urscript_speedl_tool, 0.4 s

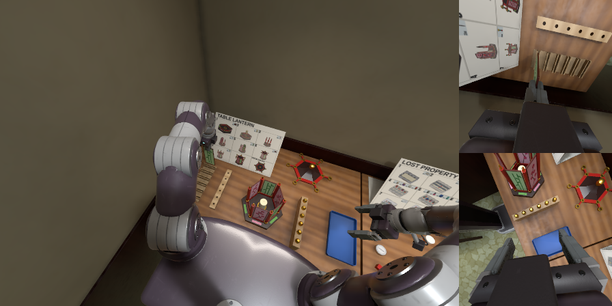R 459 681 183, -33 91 24, 57 0 82, 92. L -117 798 603, -8 100 4, -38 1 -92, 3. Base. Camera 1813, 0 81 58, 100 0 0

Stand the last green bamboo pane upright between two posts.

speedl(in_tool([-0.001, 0.000, 0.000, 0.00, 0.00, 0.00]), a=5) # right
rq_move(5) # right
speedl(in_tool([0.180, 0.036, -0.088, 0.01, 0.00, 0.14]), a=5) # left
rq_move(254) # left
set_base([0.000, 0.000, 0.000])
